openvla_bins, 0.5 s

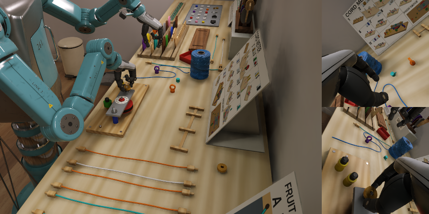R -133 -82 1056, 1 81 59, 70 -43 57, 14, tips 15 26 124, 15 66 126, 6 44 69. L -33 -272 1165, 1 81 59, -99 -6 11, 17, tips 15 -25 124, 15 -69 126, 7 -44 74. Base. Camera 643, -1 -81 -59

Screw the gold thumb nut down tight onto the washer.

128 128 128 128 128 128 31 115 130 128 141 126 129 128 128 128 128 128 128 128 128 128 43 128 128 128 128 128 128 128 128 128 128 128 128
